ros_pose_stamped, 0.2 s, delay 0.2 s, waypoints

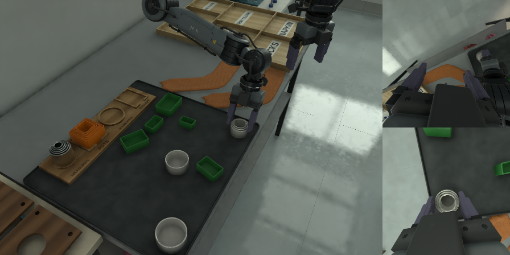R 397 -241 50, 21 -27 -94, -79 -62 0, 60. L 390 -38 231, 0 0 -100, 0 -100 0, 94. Base. Camera 992 -665 744, -65 28 -71, 39 92 0
right_pose: {position: {x: 0.3972, y: -0.2413, z: 0.0500}, orientation: {x: 0.885, y: -0.432, z: 0.158, w: 0.077}}
right_gripper: {position: 0.0601}
left_pose: {position: {x: 0.3901, y: -0.0383, z: 0.2312}, orientation: {x: 1.000, y: 0.000, z: 0.000, w: 0.000}}
left_gripper: {position: 0.0940}
base: {forward: 0.0000, left: 0.0000, turn_left: 0.000}

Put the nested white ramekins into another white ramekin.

right_pose: {position: {x: 0.4010, y: -0.2602, z: 0.0749}, orientation: {x: 0.885, y: -0.432, z: 0.158, w: 0.077}}
right_gripper: {position: 0.0520}
base: {forward: 0.0001, left: 0.0000, turn_left: 0.000}
